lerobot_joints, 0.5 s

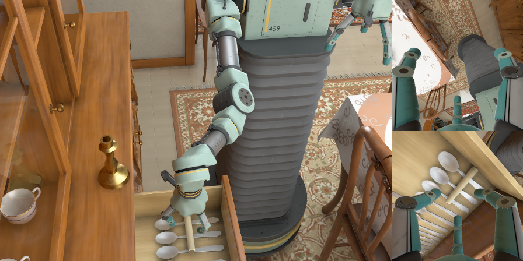R joints 66 -3 53 51 81 129 -2, 600 -369 100, -10 -1 -99, -15 99 0, 72, tips 0 -45 147, 38 22 147, -38 22 147. L joints 123 28 -83 106 -100 128 -52, 379 96 478, 0 0 -100, 0 -100 0, 142, tips 0 82 147, 71 -41 147, -71 -41 147. Torso joints 480. Camera 1271 -441 1119, -70 9 -71, 12 99 1
{"right_j1.pos": 65.5, "right_j2.pos": -3.1, "right_j3.pos": 52.7, "right_j4.pos": 50.9, "right_j5.pos": 81.2, "right_j6.pos": 129.2, "right_j7.pos": -2.0, "right_grip.pos": 51, "right_thumb_x.pos": 0.0, "right_thumb_y.pos": -44.6, "right_thumb_z.pos": 146.6, "right_index_x.pos": 37.8, "right_index_y.pos": 22.1, "right_index_z.pos": 146.9, "right_middle_x.pos": -37.8, "right_middle_y.pos": 22.1, "right_middle_z.pos": 146.9, "left_j1.pos": 123.4, "left_j2.pos": 27.6, "left_j3.pos": -82.6, "left_j4.pos": 105.8, "left_j5.pos": -100.5, "left_j6.pos": 128.2, "left_j7.pos": -51.7, "left_grip.pos": 100, "left_thumb_x.pos": 0.0, "left_thumb_y.pos": 82.0, "left_thumb_z.pos": 146.6, "left_index_x.pos": 71.1, "left_index_y.pos": -41.0, "left_index_z.pos": 146.5, "left_middle_x.pos": -71.1, "left_middle_y.pos": -41.1, "left_middle_z.pos": 146.5, "t1.pos": 479.7}

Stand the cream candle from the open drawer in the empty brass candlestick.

{"right_j1.pos": 61.9, "right_j2.pos": -3.7, "right_j3.pos": 52.9, "right_j4.pos": 50.9, "right_j5.pos": 86.2, "right_j6.pos": 124.6, "right_j7.pos": 8.1, "right_grip.pos": 38, "right_thumb_x.pos": 0.0, "right_thumb_y.pos": -33.6, "right_thumb_z.pos": 146.7, "right_index_x.pos": 29.6, "right_index_y.pos": 17.1, "right_index_z.pos": 147.0, "right_middle_x.pos": -29.6, "right_middle_y.pos": 17.1, "right_middle_z.pos": 147.0, "left_j1.pos": 123.4, "left_j2.pos": 27.6, "left_j3.pos": -82.6, "left_j4.pos": 105.8, "left_j5.pos": -100.5, "left_j6.pos": 128.2, "left_j7.pos": -51.7, "left_grip.pos": 100, "left_thumb_x.pos": 0.0, "left_thumb_y.pos": 82.0, "left_thumb_z.pos": 146.6, "left_index_x.pos": 71.1, "left_index_y.pos": -41.0, "left_index_z.pos": 146.5, "left_middle_x.pos": -71.1, "left_middle_y.pos": -41.1, "left_middle_z.pos": 146.5, "t1.pos": 479.7}
